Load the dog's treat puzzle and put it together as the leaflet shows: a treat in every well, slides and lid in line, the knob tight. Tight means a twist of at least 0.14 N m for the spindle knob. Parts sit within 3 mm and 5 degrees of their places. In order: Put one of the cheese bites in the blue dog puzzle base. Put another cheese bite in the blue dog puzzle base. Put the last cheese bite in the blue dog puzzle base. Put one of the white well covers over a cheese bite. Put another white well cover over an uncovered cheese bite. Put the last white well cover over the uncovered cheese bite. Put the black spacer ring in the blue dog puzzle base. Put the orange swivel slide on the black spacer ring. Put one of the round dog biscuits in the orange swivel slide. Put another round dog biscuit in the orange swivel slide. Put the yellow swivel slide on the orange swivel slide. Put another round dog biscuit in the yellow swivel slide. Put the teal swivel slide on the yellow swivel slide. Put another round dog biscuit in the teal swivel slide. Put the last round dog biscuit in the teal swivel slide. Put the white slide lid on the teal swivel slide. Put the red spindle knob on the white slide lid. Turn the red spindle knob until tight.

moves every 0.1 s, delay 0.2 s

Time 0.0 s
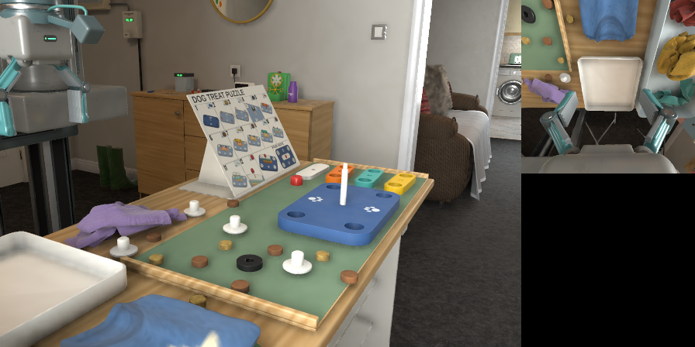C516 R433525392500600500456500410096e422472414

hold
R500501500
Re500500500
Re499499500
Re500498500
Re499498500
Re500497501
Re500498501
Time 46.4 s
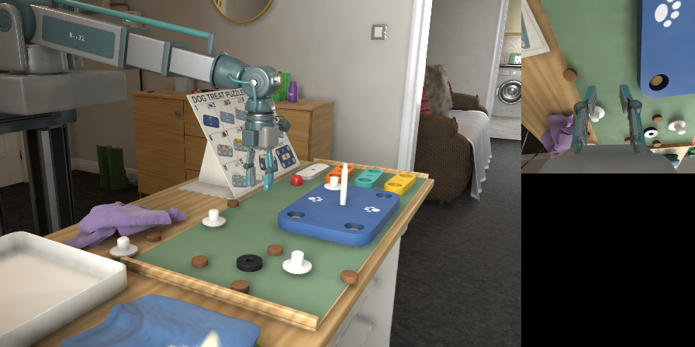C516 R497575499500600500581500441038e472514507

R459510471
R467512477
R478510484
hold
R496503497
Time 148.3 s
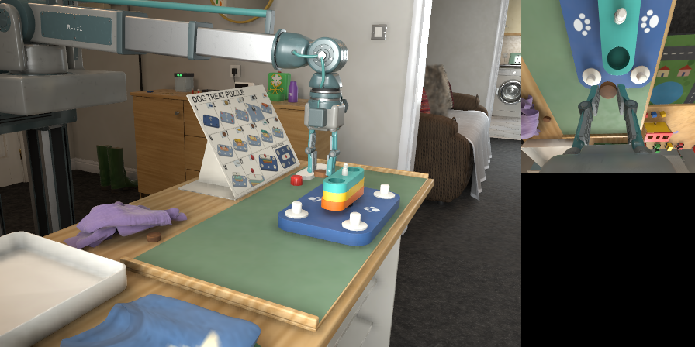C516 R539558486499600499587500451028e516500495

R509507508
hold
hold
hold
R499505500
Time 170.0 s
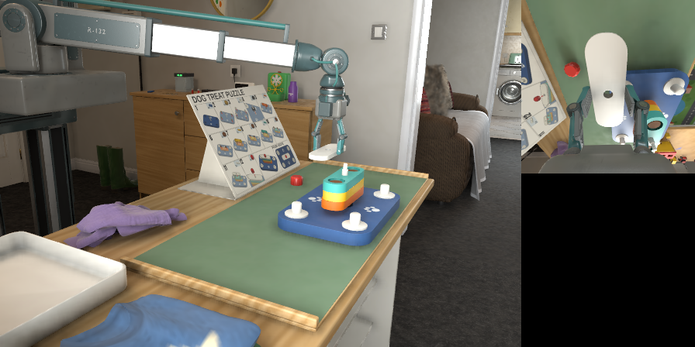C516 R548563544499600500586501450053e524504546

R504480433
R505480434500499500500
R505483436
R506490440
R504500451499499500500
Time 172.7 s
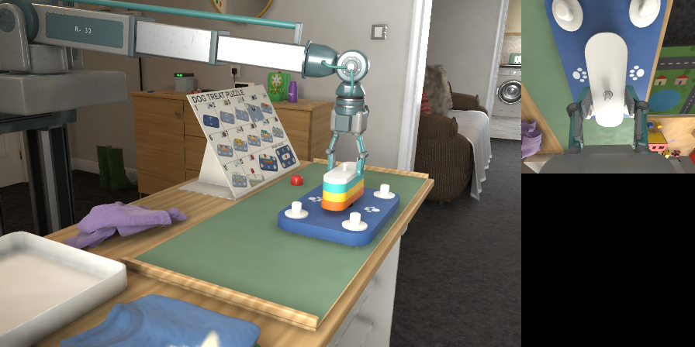C516 R550565501500600500587500451053e527506508

R500500500500500500512
hold
hold
R500498501
R499488503500498500500
R497478509500496500485
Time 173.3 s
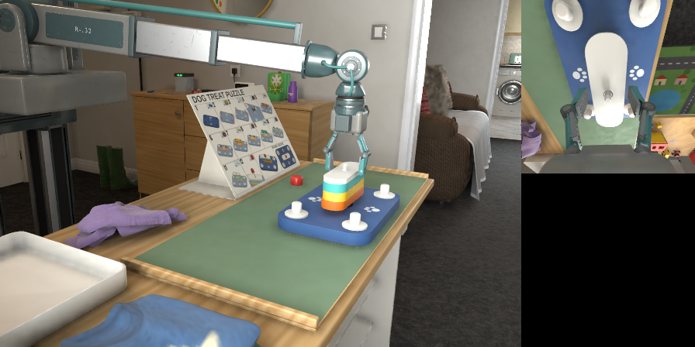C516 R550565501500600500587500451066e527506508

R490476525500491500500
R484482542500487500500
R479494555500484500500
R478505560500482500500
R477514561500482500500
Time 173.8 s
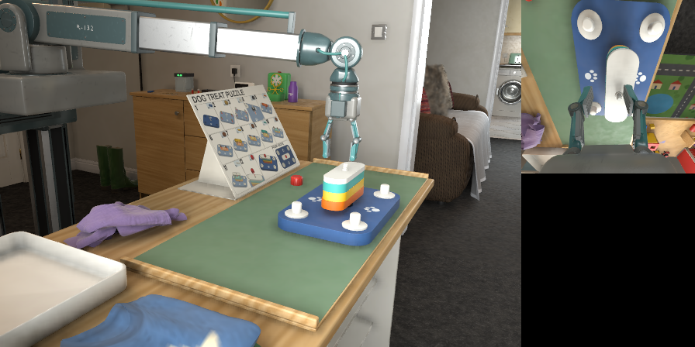C516 R546558513500600500593500463051e522500519

R477518561500482500500
R477520560501482500500
R478521560501482500500
R479523560501482500500
R479525559500482500500
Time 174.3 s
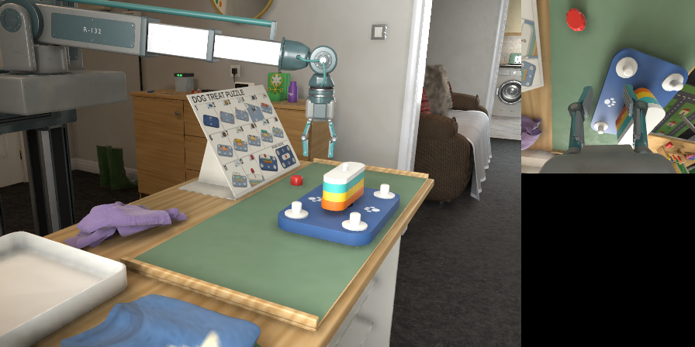C516 R537565539500600500599500489050e512506542

R480530555500483500500
R483533548500484500500
R488533534501487500500
R492529521501490500500
R496520510
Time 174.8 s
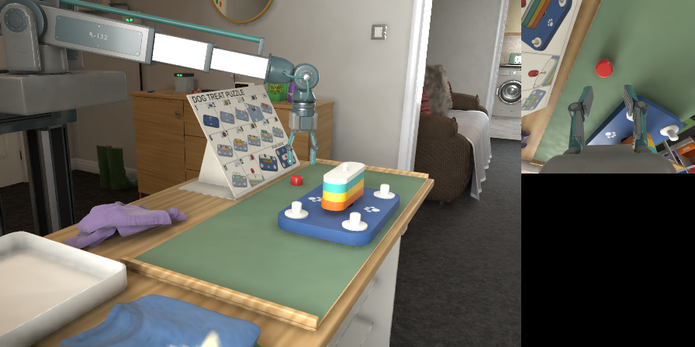C516 R530578561500600499599500514051e505516561

hold
R500503501500499500500
hold
hold
R499507500500501500500
R498513499500502500500
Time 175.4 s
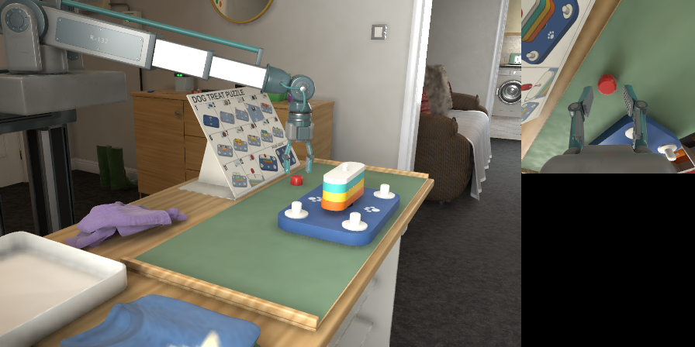C516 R529583564500600500598500519051e504521563

R498517499
R499516499
R500512500500501500500
hold
R500504500
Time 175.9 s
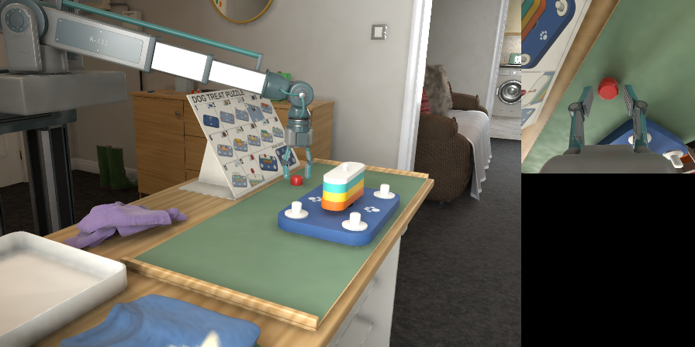C516 R528588564500600500599500517051e504526563

hold
hold
hold
R500499500500500500477
hold
hold
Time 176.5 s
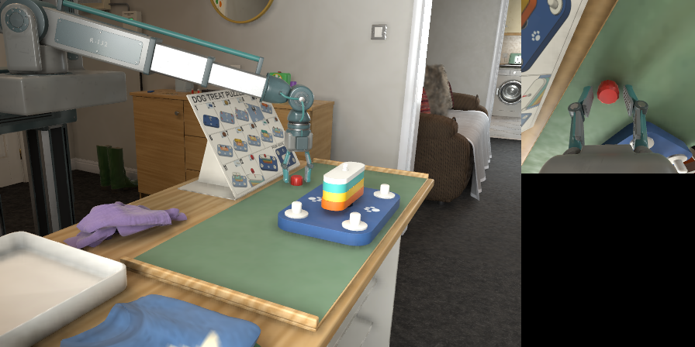C516 R528589564500600500599500516051e504526563

hold
hold
hold
hold
R500500500500500500491
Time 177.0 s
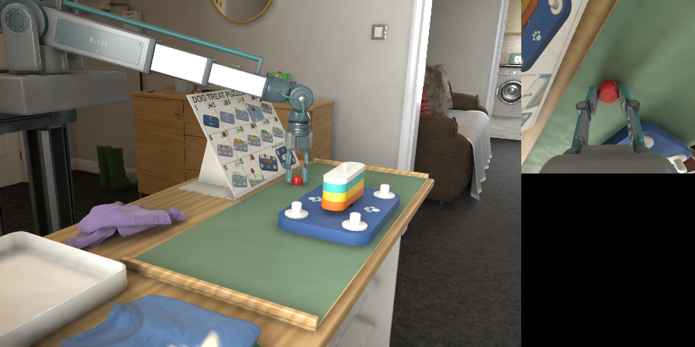C516 R528589564500600500599500516033e504526563

R500499500
R501490496500498500500
R504478490500495500500
R509469476500489500500
R514465462500484500500
R519465452500480500500
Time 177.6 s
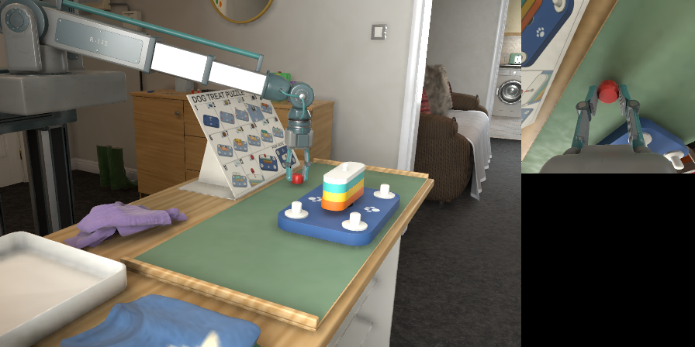C516 R529585562500600500598500520033e505521560

R521467447500478500500
R521469445500478500500
R521470444500478500500
R521469443500478500500
R522468442499478500500
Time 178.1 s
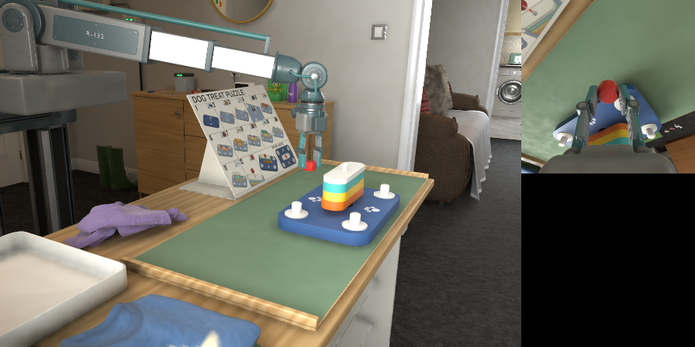C516 R536571541500600500588500547033e513509541

R522468442499478500500
R522468443499478500500
R521472444500479500500
R519477448500481500500
R516490458500484500500
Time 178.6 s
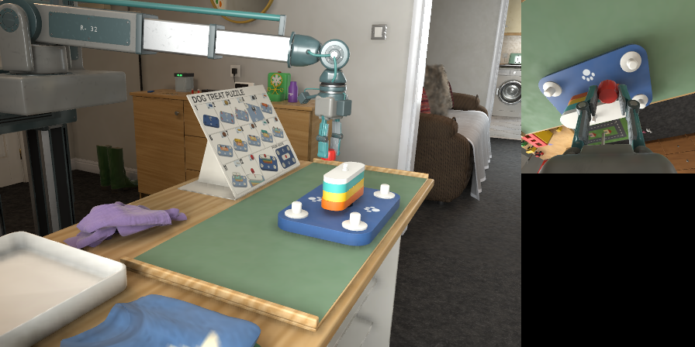C516 R545557516500600500568500573033e522498520

R512501469500488500500
R507505482
hold
hold
hold
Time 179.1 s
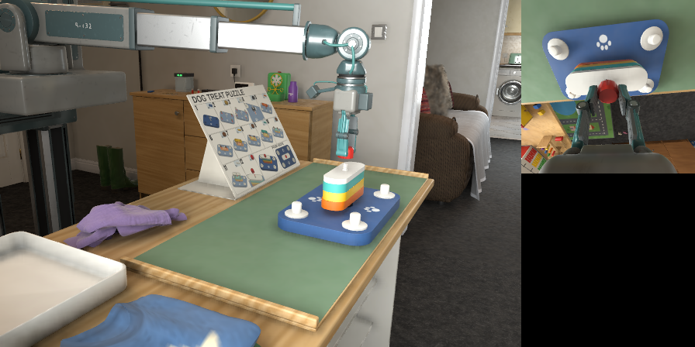C516 R551554501500600501553500585033e527496508

R499504500500499499500
R498507499
R498509499
R499510500
R500509500
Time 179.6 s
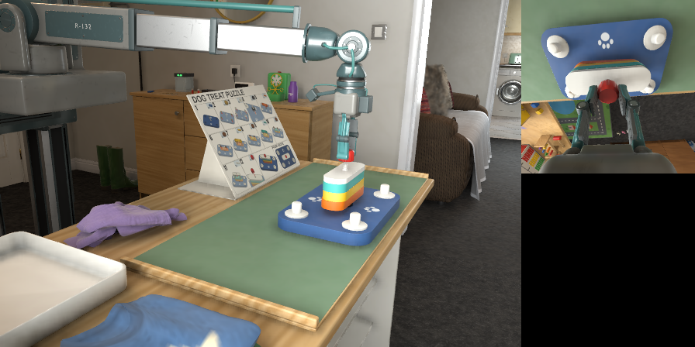C516 R550556501501600500552499585033e526498508

R500507500
R500505500
R500503500
hold
hold
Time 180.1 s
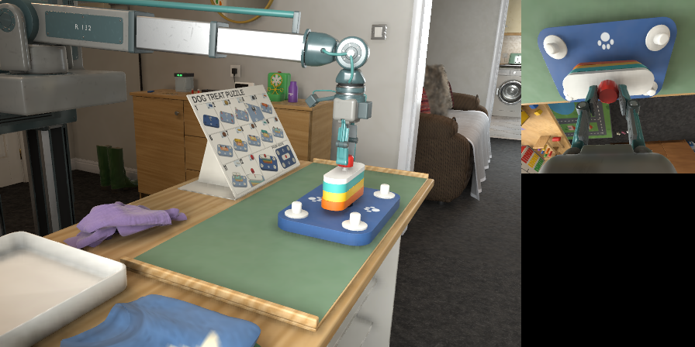C516 R550559501501600500552499585033e526500508

R500503500500508500500
R499502500500519500500
R499502500500537500500
R499502500500553500500
R499502500500563500500
R500502500500568500500
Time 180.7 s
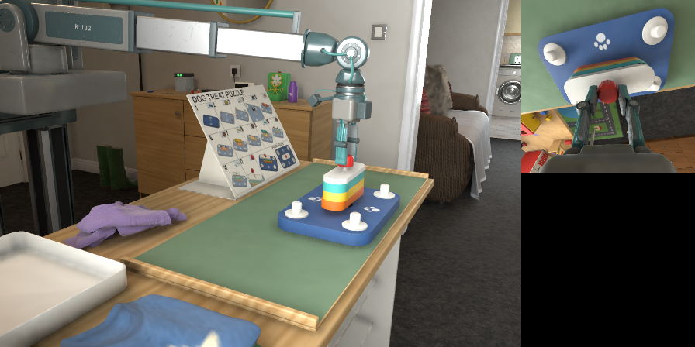C516 R550559501501600500573499569033e526500508

R500502499500569500500
R500502499500570500500
R500502499500570500500
R500501499500570500500
R500501500500569500500
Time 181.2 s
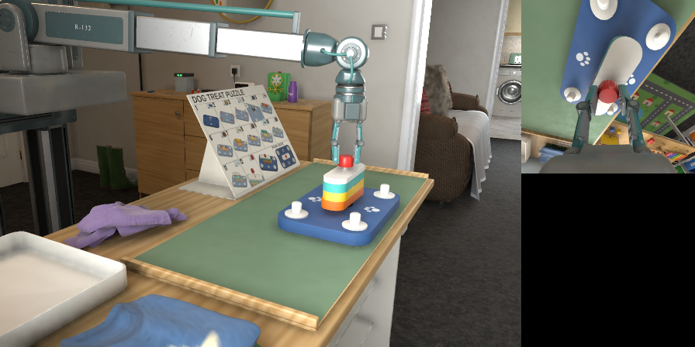C516 R550559501501600500598499478033e526500508

R500501500500569500500
R500501500500570500500
R500501500501570500500
R500501500500569500500
R500501500500569500500
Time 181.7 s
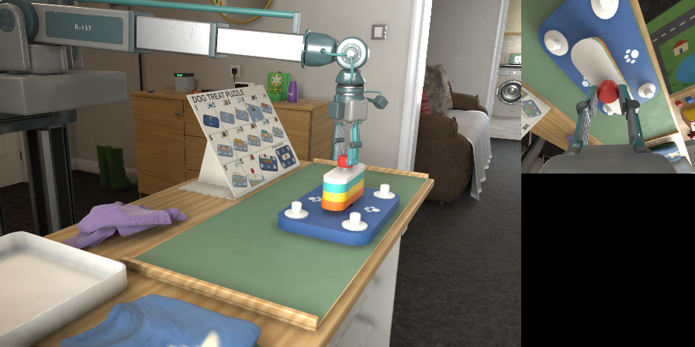C516 R550559501500600499533500406033e526500508

R500501500500569500500
R500501500500569500500
R500501499500569500500
R500501499500569499500
R500500499500569499500
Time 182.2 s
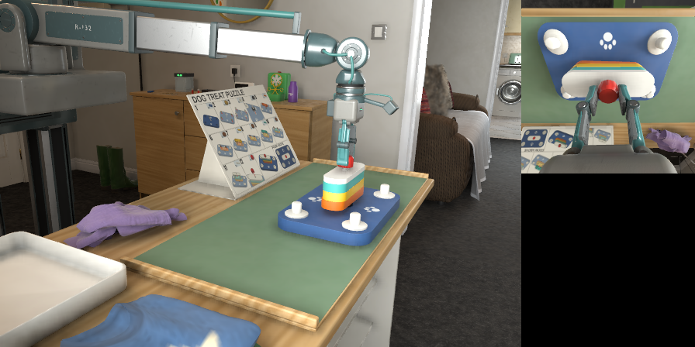C516 R550559501500600500438500422033e527501508

R500500499500569500500
R500500499500569500500
R500500499500569500500
R500500499500569500500
R499500499500569500500
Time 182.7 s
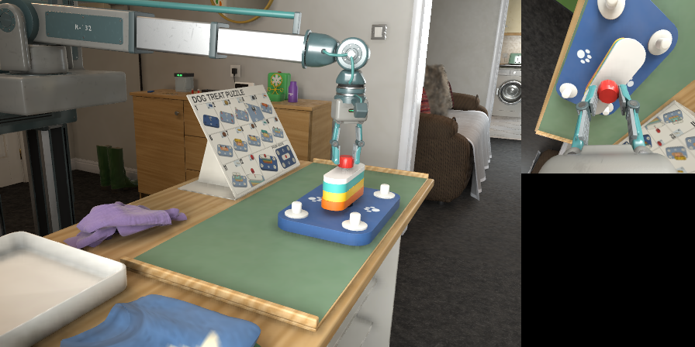C516 R550559501500600500401500511033e527501508

R499500499500569500500
R499500499500569500500
R499500499500569500500
R499500499499566500500
R499500499499547500500
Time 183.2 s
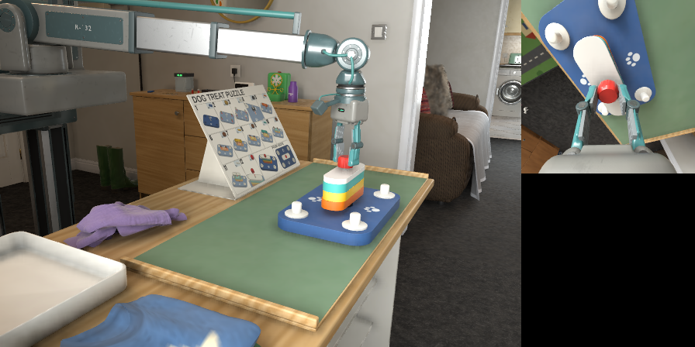C516 R550559501500600501456500590033e526501508

hold
R499500500500509500500
hold
hold
hold
